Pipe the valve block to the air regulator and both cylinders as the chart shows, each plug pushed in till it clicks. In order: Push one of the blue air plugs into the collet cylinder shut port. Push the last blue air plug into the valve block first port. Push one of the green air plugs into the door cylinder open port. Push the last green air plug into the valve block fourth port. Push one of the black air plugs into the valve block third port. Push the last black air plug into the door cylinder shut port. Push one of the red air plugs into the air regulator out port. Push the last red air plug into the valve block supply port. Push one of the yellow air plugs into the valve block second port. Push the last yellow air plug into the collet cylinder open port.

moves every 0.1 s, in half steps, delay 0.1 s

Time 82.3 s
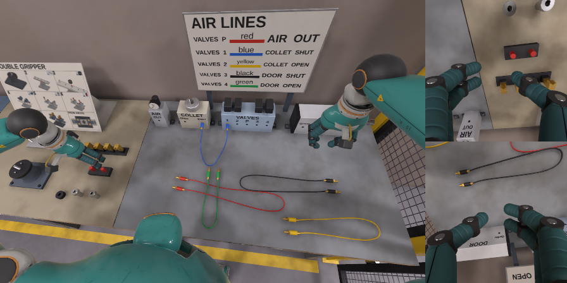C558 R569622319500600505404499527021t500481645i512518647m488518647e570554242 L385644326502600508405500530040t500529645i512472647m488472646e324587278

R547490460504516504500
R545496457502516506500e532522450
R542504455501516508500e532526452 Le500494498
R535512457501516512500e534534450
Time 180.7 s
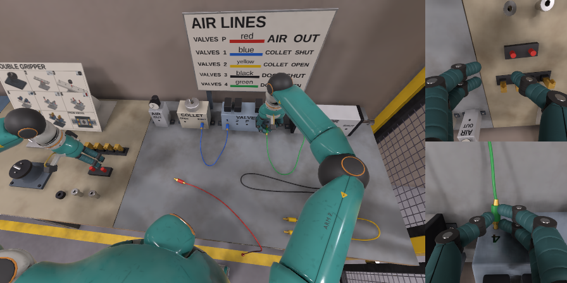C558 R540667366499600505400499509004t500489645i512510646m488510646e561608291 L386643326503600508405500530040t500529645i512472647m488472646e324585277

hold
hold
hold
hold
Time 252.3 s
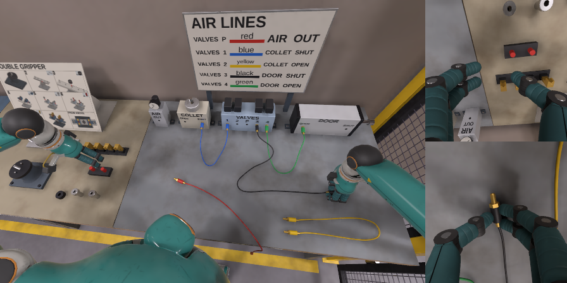C558 R588678304506600497483498401007t500488645i512511646m488511647e593596235 L386642326503600509405500530040t500529645i512472647m488472646e324585277

R500486500t500504499i500497499m500495498
R500484500
R500486500
R500492500t500505498
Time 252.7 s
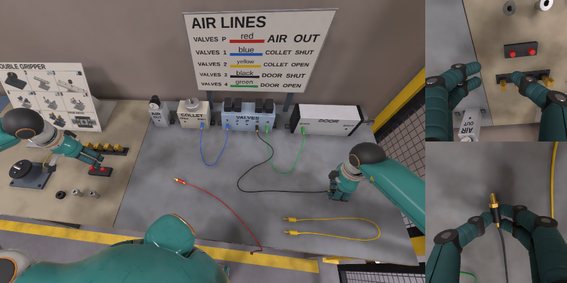C558 R588675304507600497483499401007t500487646i512511646m488511647e593595234 L386642326503600509405500530040t500529645i512472647m488472646e324585277

hold
hold
hold
R504498505499498498500
R508496507498492497500
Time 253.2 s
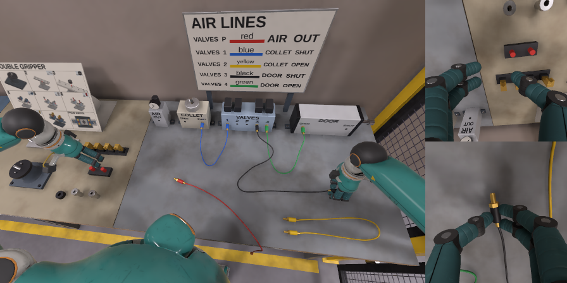C558 R588674304507600497483499401007t500487646i512511646m488511647e593595234 L386642326503600509405500530040t500529645i512472647m488472646e324585277

R513494510498486497500
R515492513496482498500
R519492518495476496500
R521490521494472495500e497506525
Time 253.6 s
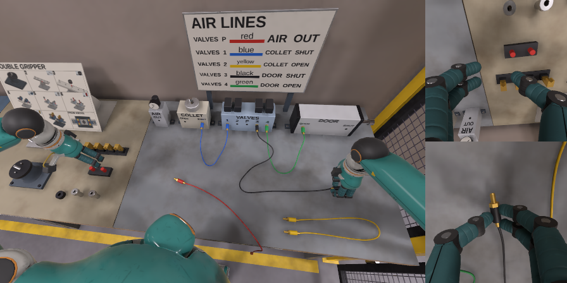C558 R591673306509599496495496400007t500487646i512511646m488511647e592597237 L386642326503600509405500530040t500529645i512472647m488472646e324585277

R524490524492470493500e496508528
R525490526492470493500e495508526
R524492527494468495500
R524488527494468495500
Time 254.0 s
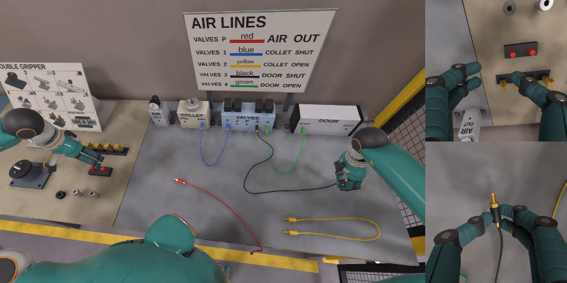C558 R596671311514599493514491401007t500487646i512511646m488511647e592598242 L386642326503600509405500530040t500529645i512472647m488472646e324585277

R521496527492468493500 L500504500500500500500
R519494528492468493500 L500500500
R518494529494470495500
R519496528494470495500
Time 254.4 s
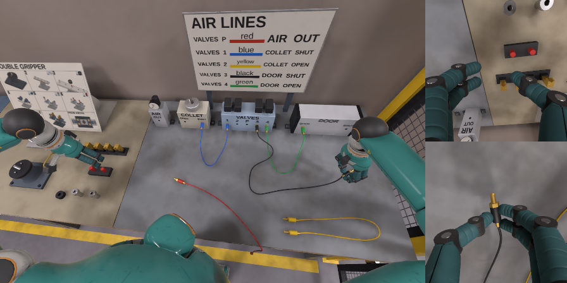C558 R601669318520598492540484410007t500487646i512511646m488511647e590601249 L386642326503600510405500530040t500529645i512472647m488472646e324585276

R519496531494468492500
R519498531492468493500
R520498533492468493500
R519498531494468495500
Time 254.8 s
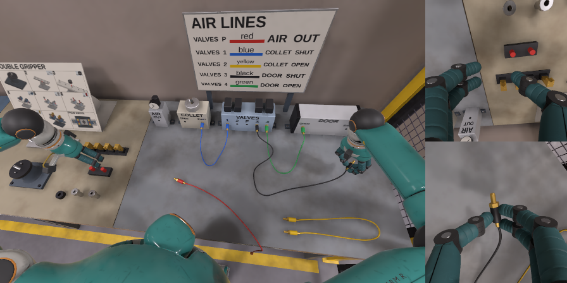C558 R605668324526596492559477422007t500487646i512511646m488511647e588603256 L386642326503599510405500530040t500529645i512472647m488472646e324585276

R516498533494468495500
R516498533494470492500
R513500533492470493500
R511500534494468495500
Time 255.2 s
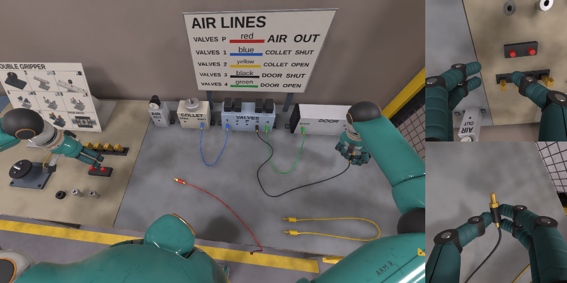C558 R609668332532594494574471439007t500487646i512511646m488511647e585604262 L386642326503599510405500530040t500529645i512472647m488472646e324585276

R511500534494468495500
R510500535495468494500
R508500534495468494500
R508500534492470493500
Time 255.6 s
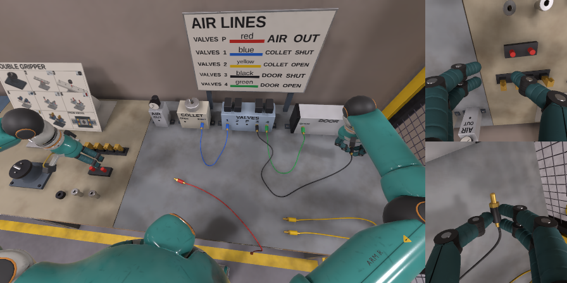C558 R611668338536593497584466458007t500487646i512511646m488511647e583605266 L386642326503599510405500530040t500529645i512472647m488472646e324585276

R507500535494476495500
R506500534498482497500
R505500529499490498500
R504500525
